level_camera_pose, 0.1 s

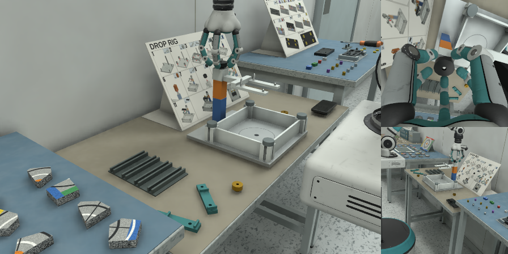R 92 249 1006, 0 100 0, 24 0 -97, 49, tips 0 -33 146, 31 -10 147, 19 26 147, -20 26 147, -31 -10 147. Base. Camera 471, 0 42 91, 100 0 0
R523562501500600500524500403049t500500500i500500500m500500500r500500500l500500500 B500500500

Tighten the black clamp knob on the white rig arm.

R523562501500600500524500403048t500500501i499501500m499499500r501499500l501501500
